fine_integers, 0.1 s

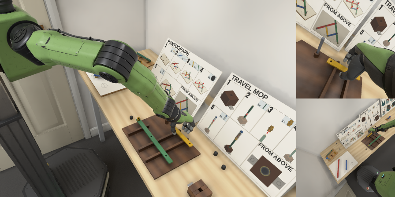R 447 -518 56, -1 0 -100, 98 -18 -1, 36, tips 15 21 124, 21 72 126, 4 72 125, -12 73 122. Base. Camera -65 -903 755, 50 59 -64, 76 -65 0
44717,-51813,5617,-24036,-20113,205,3644,1523,2101,12439,2079,7244,12567,378,7246,12503,-1250,7295,12157,0,0,0

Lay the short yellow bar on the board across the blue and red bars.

44912,-51816,3393,-24035,-20183,-8,3662,1544,2057,12436,2078,7190,12565,380,7252,12500,-1247,7250,12157,-2,0,-4
